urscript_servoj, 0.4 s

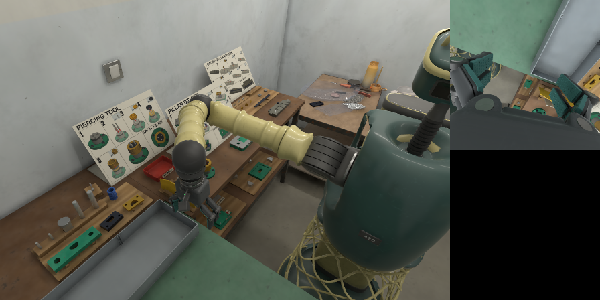R joints 138 87 63 128 105 105 35, 485 -449 212, 0 0 -100, 14 -99 0, 112. Torso joints 530. Base. Camera 822 -82 866, -62 -47 -63, -61 79 0
servoj([2.4151, 1.5110, 1.0922, 2.2421, 1.8410, 1.8256, 0.6121])
rq_move(0)
set_torso([0.530])
set_base([0.000, 0.000, 0.0000])

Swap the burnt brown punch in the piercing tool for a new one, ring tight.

servoj([2.4159, 1.5136, 1.0922, 2.2423, 1.8406, 1.8271, 0.6192])
set_base([0.025, -0.003, -0.2116])
